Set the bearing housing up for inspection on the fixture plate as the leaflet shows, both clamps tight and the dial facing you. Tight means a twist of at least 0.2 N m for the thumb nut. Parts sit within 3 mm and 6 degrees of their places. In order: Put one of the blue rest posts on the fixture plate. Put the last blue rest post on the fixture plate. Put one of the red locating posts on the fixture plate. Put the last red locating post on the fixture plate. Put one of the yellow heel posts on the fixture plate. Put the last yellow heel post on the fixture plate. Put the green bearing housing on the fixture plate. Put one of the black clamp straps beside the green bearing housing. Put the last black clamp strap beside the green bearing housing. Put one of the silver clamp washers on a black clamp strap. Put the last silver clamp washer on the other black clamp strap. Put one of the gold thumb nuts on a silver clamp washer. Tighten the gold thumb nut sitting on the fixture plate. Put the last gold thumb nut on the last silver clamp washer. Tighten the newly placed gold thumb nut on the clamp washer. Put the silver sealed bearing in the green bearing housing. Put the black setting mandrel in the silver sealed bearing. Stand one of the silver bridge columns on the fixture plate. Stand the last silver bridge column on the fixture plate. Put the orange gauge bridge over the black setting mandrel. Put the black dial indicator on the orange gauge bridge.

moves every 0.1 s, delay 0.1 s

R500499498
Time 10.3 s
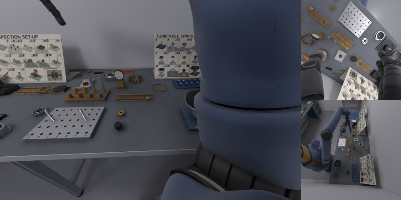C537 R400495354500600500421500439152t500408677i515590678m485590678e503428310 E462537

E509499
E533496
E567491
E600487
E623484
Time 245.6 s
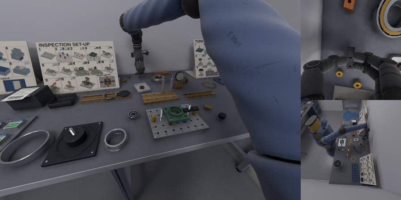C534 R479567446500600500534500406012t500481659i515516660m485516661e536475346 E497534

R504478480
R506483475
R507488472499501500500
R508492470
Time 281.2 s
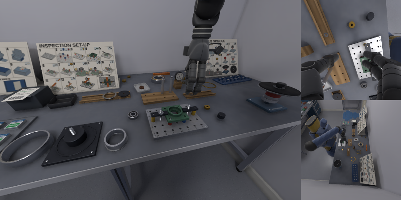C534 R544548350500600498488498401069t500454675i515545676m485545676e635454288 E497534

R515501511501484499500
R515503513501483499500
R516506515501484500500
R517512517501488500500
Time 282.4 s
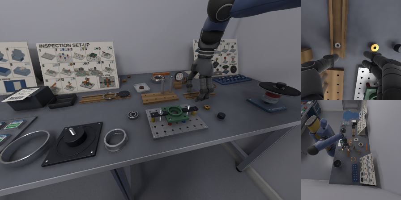C534 R557567362500600500522500402069t500454675i515545676m485545676e642464293 E497534

hold
hold
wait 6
R499499499500500499500
R499502499
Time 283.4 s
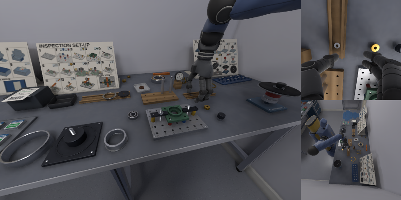C534 R557568362499600500522500402069t500454675i515545676m485545676e643464293 E497534

R499504499
R500504499499501500500
R500504499e498500502
R500504499499501499500
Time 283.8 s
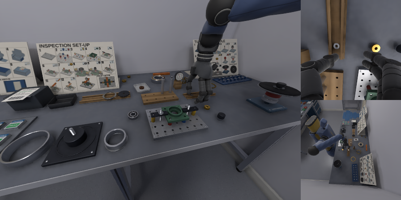C534 R557569362500600499522499402069t500454675i515545676m485545676e643465295 E497534

R499504498
R499503499
hold
R499499500
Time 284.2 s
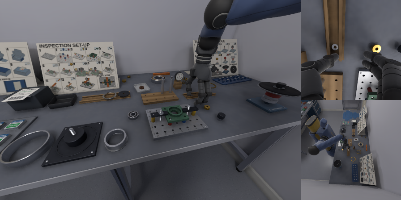C534 R558572362501600498521498402069t500454675i515545676m485545676e641464295 E497534

R499499499
R499500499
hold
R499500499
R499500499
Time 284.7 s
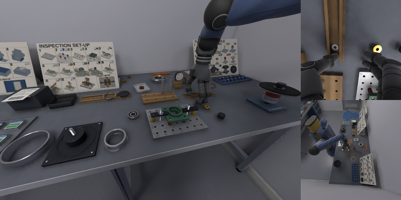C534 R557572362501600498521498402069t500454675i515545676m485545676e642465296 E497534

R499500499
R499500499
hold
R500500499
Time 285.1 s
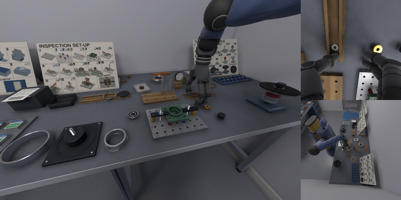C534 R557573362501600498521498402069t500454675i515545676m485545676e642465296 E497534

R499499499
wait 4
Rt500499501
hold
hold
Rt500499500
hold
hold
R500499499
R501498500
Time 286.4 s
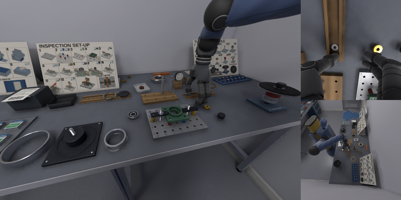C534 R557573362501600499521498402069t500454675i515545676m485545676e642465296 E497534

R502498500t500499500
R503498500
R504499500
R504499501
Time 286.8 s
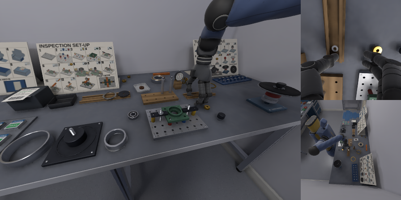C534 R559572362501600498521498402070t500453675i515545676m485545676e642465295 E497534

R504498501t500501500
R504498500
R505498500
R505499500
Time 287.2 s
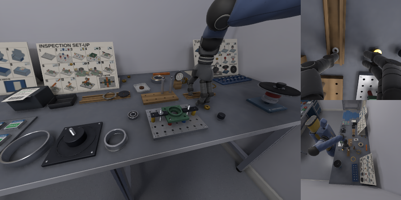C534 R561572363501600498521498402070t500453675i515545676m485545676e644466295 E497534

R504499500
R505499500
R505498500
R505499500
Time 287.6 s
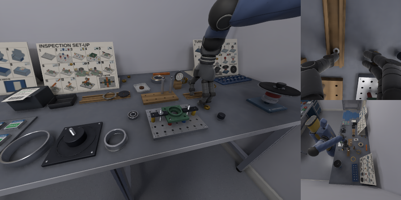C534 R563572363501600498521498402069t500453675i515545676m485545676e645467294 E497534

R505499501
R505499501
R505498501
R505498500
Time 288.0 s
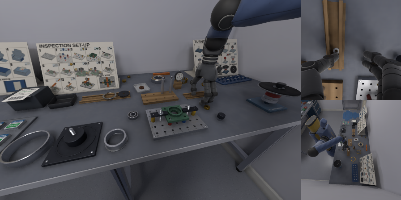C534 R566572364501600498521498402069t500453675i515545676m485545676e646468293 E497534

R505498501
R505499501
R505499500
R505499500e502500497
